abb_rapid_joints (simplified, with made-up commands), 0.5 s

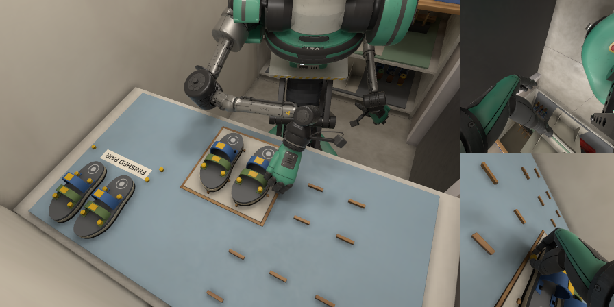R joints 76 24 -73 102 29 -105 66, 536 -65 881, -4 -28 -96, 99 -14 0, 2, tips 15 35 125, 16 59 126, 6 44 67, -10 42 60, -21 41 54. L joints -51 -2 4 134 -19 -101 43, 12 275 653, -77 -19 -61, -25 -78 57, 96, tips 15 12 123, 21 -106 124, 4 -106 125, -13 -107 122, -28 -104 102. Torso joints 212. Base. Camera 925 -57 1596, -55 -19 -81, -18 98 -10
T_ROB_R: MoveAbsJ [75.7,23.7,-73.2,101.7,29.1,-105.1,65.8], v10, fine, tool0;
T_ROB_R: g_MoveTo 2.0;
T_ROB_R: Set_thumb [14.7,34.5,124.6];
T_ROB_R: Set_index [16.1,59.1,125.6];
T_ROB_R: Set_middle [6.1,44.0,67.1];
T_ROB_R: Set_ring [-9.8,41.7,59.9];
T_ROB_R: Set_little [-21.4,40.7,54.3];
T_ROB_L: MoveAbsJ [-50.6,-2.3,4.4,134.5,-18.5,-101.2,42.6], v10, fine, tool0;
T_ROB_L: g_MoveTo 96.0;
T_ROB_L: Set_thumb [15.1,12.0,123.1];
T_ROB_L: Set_index [21.1,-105.7,124.2];
T_ROB_L: Set_middle [4.0,-106.2,125.3];
T_ROB_L: Set_ring [-12.5,-106.9,121.5];
T_ROB_L: Set_little [-28.1,-104.4,102.2];
Set_torso [211.6];
Set_base [0.0,0.0,0.0];

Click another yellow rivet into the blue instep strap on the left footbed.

T_ROB_R: MoveAbsJ [78.1,24.6,-72.3,104.8,31.9,-106.0,63.6], v60, fine, tool0;
T_ROB_R: g_MoveTo 0.2;
T_ROB_R: Set_thumb [15.3,38.9,123.6];
T_ROB_R: Set_index [16.7,54.7,124.3];
T_ROB_R: Set_middle [5.9,44.0,67.3];
T_ROB_R: Set_ring [-9.8,41.8,59.8];
T_ROB_R: Set_little [-21.2,40.7,54.5];
T_ROB_L: MoveAbsJ [-50.6,-2.3,4.4,134.4,-18.6,-101.1,42.6], v10, fine, tool0;
Set_base [-0.1,-0.1,0.0];
